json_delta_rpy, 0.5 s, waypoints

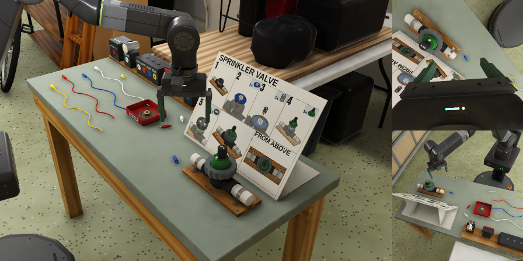R 621 -296 207, 0 0 -100, -87 49 0, 110. Camera 245 -1141 770, 36 75 -55, 90 -44 0

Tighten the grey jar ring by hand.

{"arm": {"position": {"x": -21.5, "y": 27.1, "z": 4.4}, "rotation": {"roll": 0.1, "pitch": 0.2, "yaw": 9.3}}}
